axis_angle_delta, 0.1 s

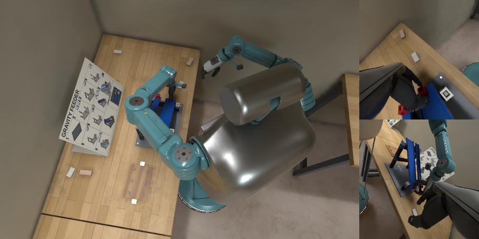R 411 -139 210, 0 0 -100, 25 97 0, 21, tips 15 22 125, 15 73 125, 6 43 74. L 453 57 82, -40 31 -86, -66 56 51, 20, tips 15 -21 124, 15 -69 125, 6 -43 70. Base. Camera -54 364 1282, 29 -22 -93, -50 -86 5

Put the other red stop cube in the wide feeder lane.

right position: 0.0 0.0 0.0; gripper: 2.2; thumb: 0.0 0.0 0.0; index: 0.0 0.0 0.0; middle: 0.0 0.0 0.0
left position: 0.1 -0.1 0.2; rotation: -0.45 -0.87 -0.17 0.1; gripper: 2.3; thumb: 0.1 0.1 0.0; index: 0.0 0.0 0.0; middle: 0.0 -0.1 0.3
base: 0.0 0.0 0.0
